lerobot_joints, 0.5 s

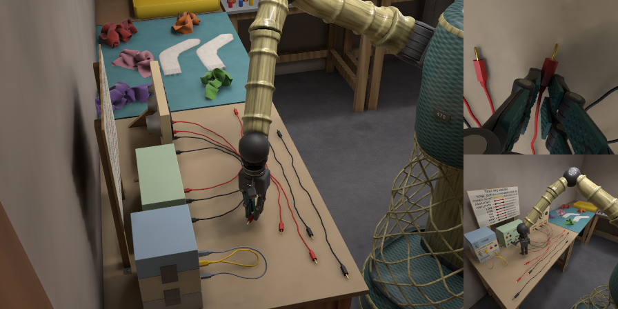R joints 124 23 27 99 -56 -45 14, 769 -197 53, 0 -1 -100, 49 -87 1, 13. Torso joints 622. Base. Camera 1555 804 1193, -47 -66 -59, -80 60 -3
{"j1.pos": 123.8, "j2.pos": 23.4, "j3.pos": 27.2, "j4.pos": 99.3, "j5.pos": -55.7, "j6.pos": -44.8, "j7.pos": 13.8, "grip.pos": 11, "t1.pos": 621.9, "forward.pos": 0.0, "left.pos": 0.0, "turn_left.pos": 0.0}

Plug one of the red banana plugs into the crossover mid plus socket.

{"j1.pos": 126.0, "j2.pos": 23.8, "j3.pos": 21.2, "j4.pos": 95.2, "j5.pos": -48.3, "j6.pos": -44.1, "j7.pos": 34.0, "grip.pos": 0, "t1.pos": 622.0, "forward.pos": 0.1, "left.pos": 0.0, "turn_left.pos": 0.0}
